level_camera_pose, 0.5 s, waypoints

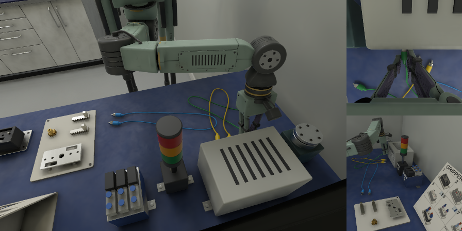R 212 473 307, 6 97 -23, -97 0 -23, 13. Base. Camera 1394, -3 77 63, 100 4 0
R553618327506597477403500477013 B500500500

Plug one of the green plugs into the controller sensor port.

R553618327506597476403500476000
